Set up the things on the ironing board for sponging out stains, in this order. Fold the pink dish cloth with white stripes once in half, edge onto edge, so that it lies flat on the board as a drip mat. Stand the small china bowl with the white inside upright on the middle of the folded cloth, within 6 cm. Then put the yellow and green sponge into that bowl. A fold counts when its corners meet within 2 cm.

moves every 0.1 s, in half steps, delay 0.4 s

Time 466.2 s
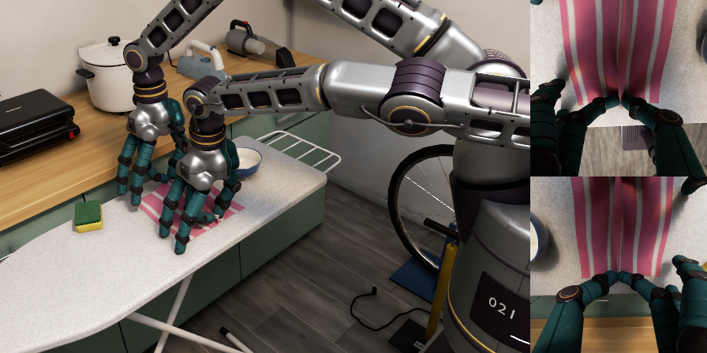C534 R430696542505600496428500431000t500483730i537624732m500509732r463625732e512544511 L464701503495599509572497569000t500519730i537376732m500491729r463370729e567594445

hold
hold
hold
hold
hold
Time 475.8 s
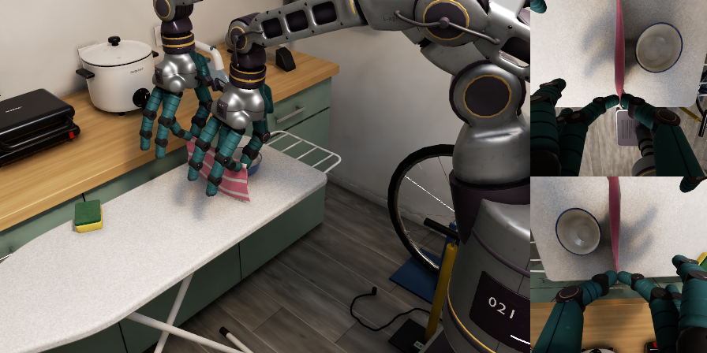C534 R447671558503600493428497431000t500483730i537624732m500509732r463625732e529525517 L483673521488599507572504569000t500518732i537377733m500490732r463377733e579555450

Li500499499r500500499
Lt500488495m500513495
Lr500499499
Lt500485493i500499500m500517492
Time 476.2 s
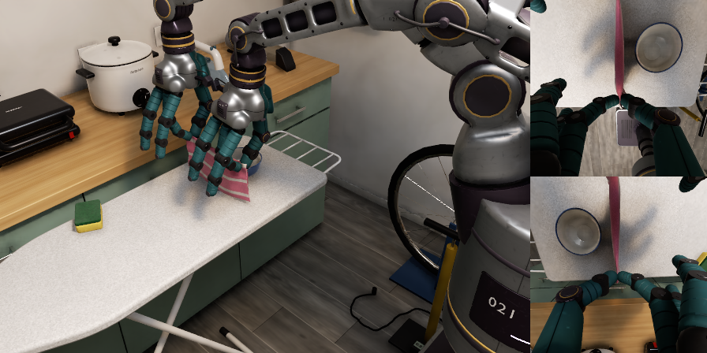C534 R447671558503600493428497431000t500483730i537624732m500509732r463625732e529525517 L483673521488599507572504569000t500518732i537378733m500490732r463377733e579555450

Lt500486494m500516493
Lt500484493m500519492
Lt500481491m500523489
Lt500484493m500519492
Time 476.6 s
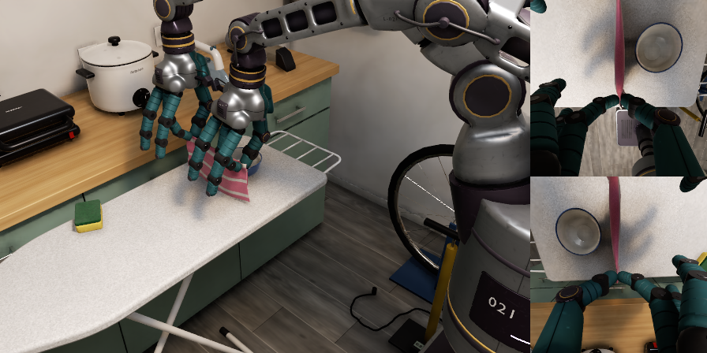C534 R447671558503600493428497431000t500483730i537624732m500509732r463625732e529525517 L483673521488599507572504569000t500518732i537377732m500490732r463377732e579555450

Lt500485493i500502501m500517492r500502501
Lt500488495m500514495
Lt500485494i500501500m500517493r500500501
Lt500486494i500499500m500515493
Lt500483493i500498499m500519491r500499499
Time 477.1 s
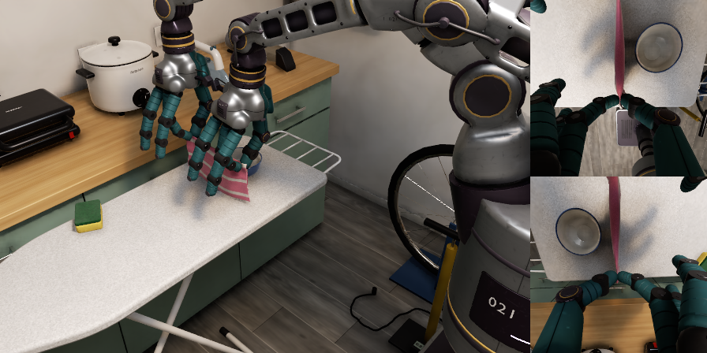C534 R447671558503600493428497431000t500483730i537624732m500509732r463625732e529525517 L483673521488599507572504569000t500518732i537376732m500490732r463376732e579555450

Lt500484493i500499500r500501500
Lt500486494i500501500m500515494
R499504496 L499504496t500485494m500517493
R494514490 L494514490t500482492i500500499m500521490r500499500
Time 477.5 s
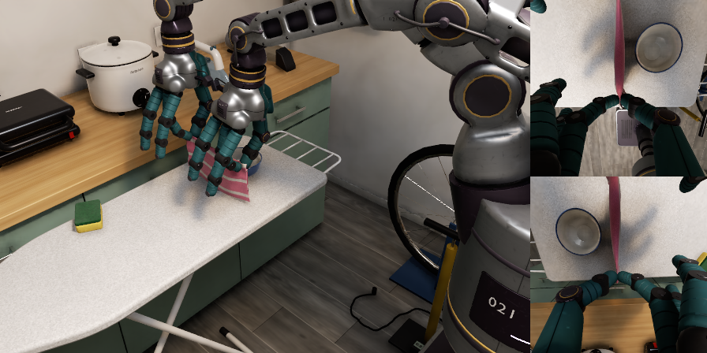C534 R447671558503600493428497431000t500483730i537624732m500509732r463625732e529525517 L483673521488599507572504569000t500518732i537378733m500490732r463376733e579555450

R490522485500498503500 L490522485500500500500t500480491m500525488
R487522485500498506500 L488524484499498501500t500477489m500529485
R487522485500500506500 L490524482t500480491m500525488r500501500
R487522482 L490520482497500500500t500482492i500501501m500521490
R481524479500500503500 L484520479499500501500t500485494m500517493r500502500
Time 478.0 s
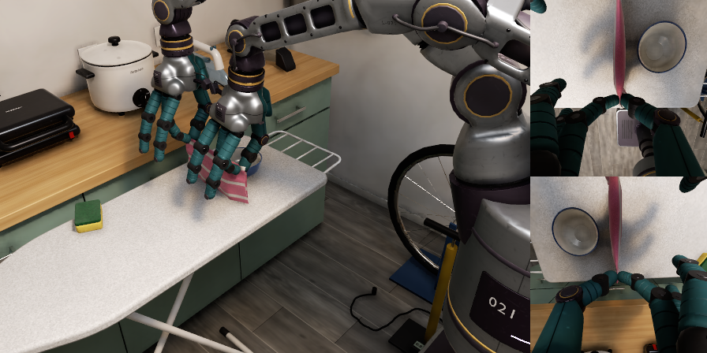C534 R446674557503600492428497431000t500483730i537624732m500509732r463625732e528526517 L482676520488599507572504569000t500518732i537377732m500490732r463376733e579556450

R477526475 L480520478t500485493m500518492
R476526473501500504500 L479522476499500501500t500488495m500513495
R475526472500500506500 L482522476t500486494i500499500m500515494r500499500
R475526472 L482520476498500504500t500484493m500519492r500498499
